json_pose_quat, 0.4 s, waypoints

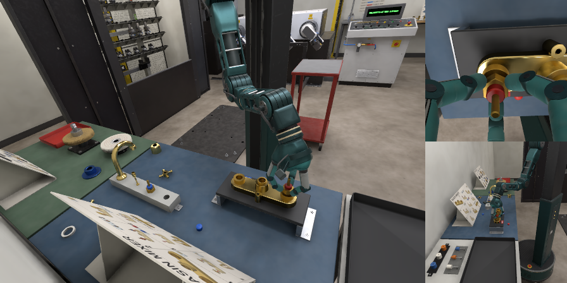R 105 486 121, 0 0 -100, 12 -99 0, 25, tips 0 -21 151, 17 10 151, -18 10 152. Base. Camera 408 827 568, -23 -81 -54, -94 34 -10
{"arm": {"position": [0.105, 0.486, 0.121], "rotation": [0.001, -0.998, -0.058, 0.000], "gripper": 0.025, "thumb": [0.000, -0.021, 0.151], "index": [0.017, 0.010, 0.151], "middle": [-0.018, 0.010, 0.152]}, "base": [0.000, 0.000, 0.000]}

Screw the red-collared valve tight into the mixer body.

{"arm": {"position": [0.105, 0.487, 0.122], "rotation": [-0.002, -0.956, -0.293, -0.002], "gripper": 0.031, "thumb": [0.000, -0.025, 0.151], "index": [0.019, 0.012, 0.151], "middle": [-0.020, 0.012, 0.152]}}
